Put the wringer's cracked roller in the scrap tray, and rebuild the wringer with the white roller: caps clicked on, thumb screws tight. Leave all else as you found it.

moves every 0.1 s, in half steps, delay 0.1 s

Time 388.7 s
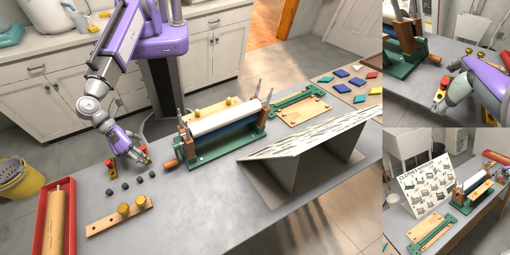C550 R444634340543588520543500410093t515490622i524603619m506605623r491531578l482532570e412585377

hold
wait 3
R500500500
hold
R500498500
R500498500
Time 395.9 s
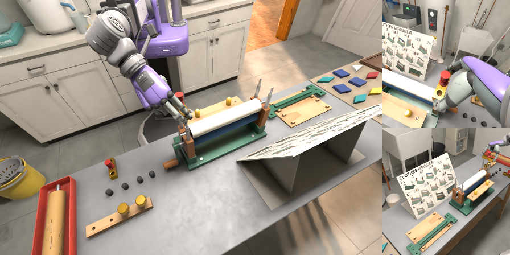C550 R486579336542588520543501410078t514501622i524595622m506594623r492528564l483531557e447539374

hold
R496496501
hold
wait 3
R497496503
hold
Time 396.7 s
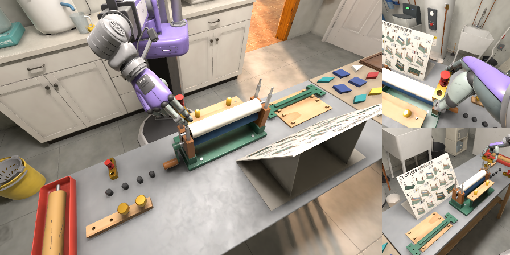C550 R486581336542588520543500410078t514501622i524595622m506594623r492528564l483531557e447541374

hold
hold
R498498501501500497500
R498502501500500496500
R498508501500500496500
R499514503t504532497m499483499
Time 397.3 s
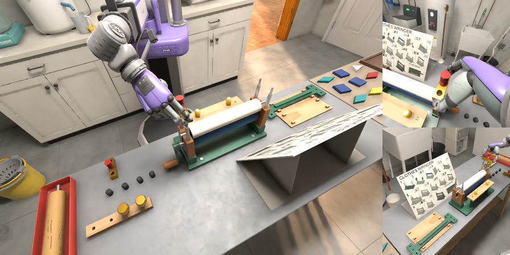C550 R486581336544587521543500410078t514501622i524595622m506594623r492528564l483531557e447542374

R499516503
R497516503
R496514501
R498514501t501533497
hold
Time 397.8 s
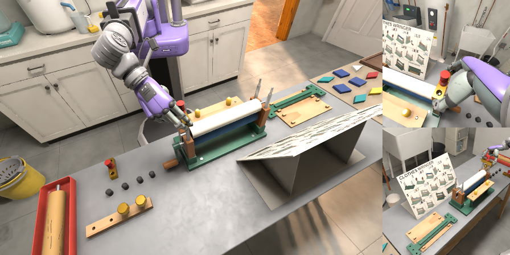C550 R486586336545587521543500409078t516500622i523595622m505593623r492528564l483531557e446546374

hold
hold
R496498501500498500500
R496500501
R496502501500498500500
R496502501500498500500
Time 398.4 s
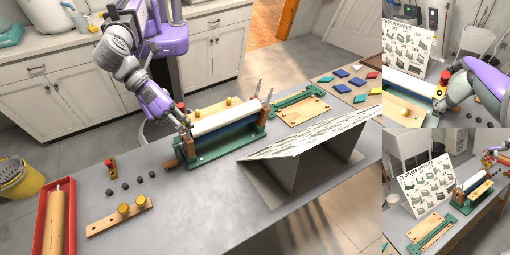C550 R486588336544587521543500410078t515500622i523595622m505593623r492528564l483531557e446547374

R496504501
R496506501
R498508501
R499512498
R498520501
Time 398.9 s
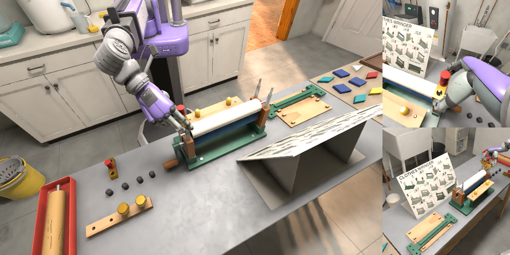C550 R486590336544587522544500410078t515500622i523595622m505593623r492528564l483531557e446549374

R496526501
R498528501t501532497m501483499
R497528499
R496526501
R497522503
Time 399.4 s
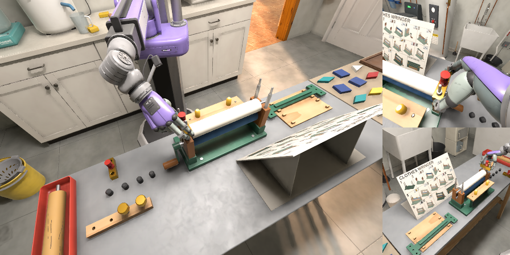C550 R486597336544587522544500410078t515500622i523594622m506593623r492528564l483531557e446555373

R497518503
R496512501
R496508501
R496506501
hold
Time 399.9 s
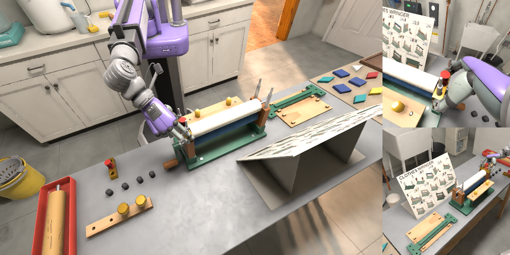C550 R486602336544587522544500410078t515500622i523595622m506594623r492528564l483531557e446559374

hold
hold
R498498501
R498500501
R498502501
hold
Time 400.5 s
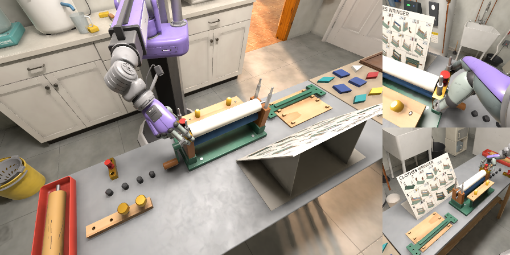C550 R486604336544587522544500410078t515500622i523594622m506594623r492528564l483531557e446560374

R496498501
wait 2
R498500501t500517500i500493501m500491500r500500499
Rt499500500i499500500m499500500r500500501
Rt500499500i500501500m500501500r499500500
Rr500500499
Rt499500500i500501500m500501500r500500499
Rm500501500
R499498503t500496500i500504499m500505500r500500501
Rt500491500i500507498m500508500r499501505l499501504
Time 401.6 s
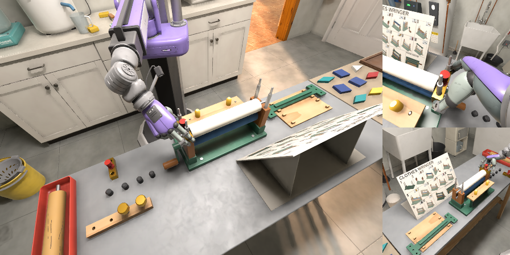C550 R486604336544587522544500410084t515498622i524597621m506596623r492528564l483531557e446560373

Rt500492500m500508500r499501506l499500506
Rt500496500i500503499l500500510
Rr500501503l500500506
Rt500501500r500501503l500501504
Rr500501503
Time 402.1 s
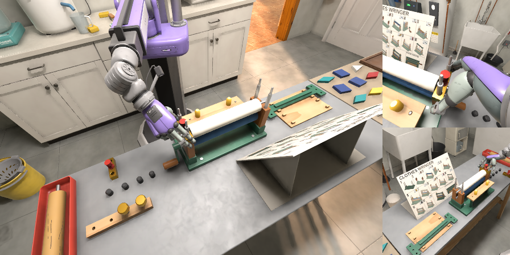C550 R486604336544587522544500410093t515489622i524604619m506605623r492530572l482531565e446560374

Rr500501503l500501502
Rr500501503l500501502
Rl500501502
Rr500500502l501500503
R498492501
R497484499
R496466500l500500501
R494444502
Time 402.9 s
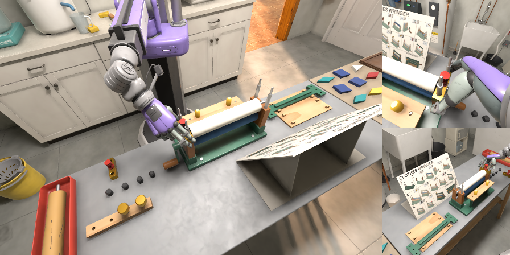C550 R486603336544587522544500410093t515490622i524604619m506605623r492531578l482532570e446559373

R498426505499502503500
R500422504
R491424504
R473426502500500500500
R446438499
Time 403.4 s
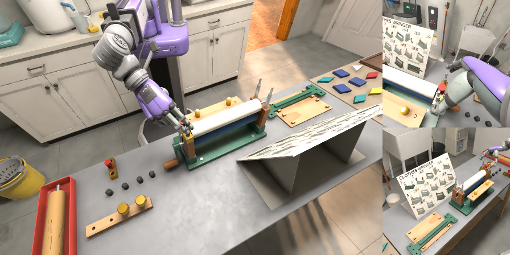C550 R485586336543588521543500410093t515490622i524604619m506605623r492531578l482532570e446545374

R418456497500500500500
R400476495500500500500
R395492493
R393510489
R396526486
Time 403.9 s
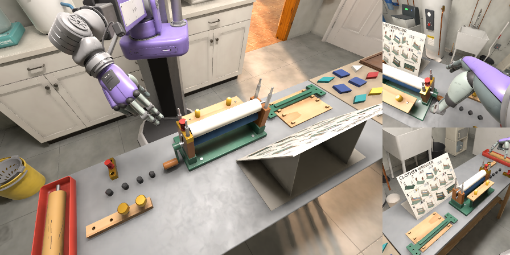C550 R465576335543588520543500410093t515490622i524604619m506605623r492531578l482532570e430537373

R402540484
R404546483
R406546484
R409542486
R408540484
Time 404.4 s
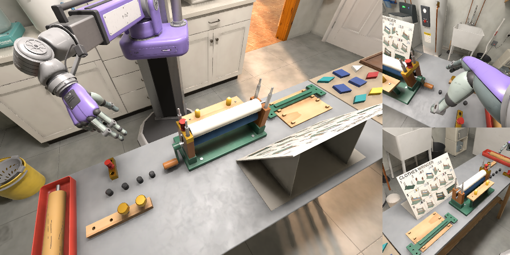C550 R440586331543588520543500410093t515490622i524604619m506605623r492531578l482532570e409545369

R407540480
R413552480
R430570486
R451588491
R472596494
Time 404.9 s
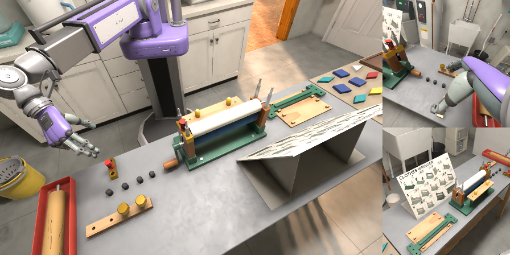C550 R418599326543588521543500410093t515490622i524604619m506605623r492531578l482532570e390556363

R485596495
R494588496
R497572499
R498558501
R499548503
